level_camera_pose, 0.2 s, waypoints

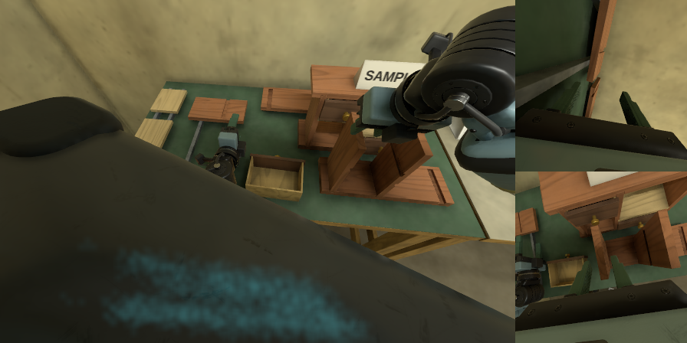R 218 293 281, 3 88 47, 99 2 -10, 36. L -69 474 460, 11 16 98, 2 -99 16, 72. Base. Head 28 58. Camera 535, 0 85 53, 100 0 0
R554573320503588547599502490036 L483618365511516598502401516072 B500500500 E500500

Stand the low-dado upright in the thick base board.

R555573320 L483620368511516598502401516072 E501500
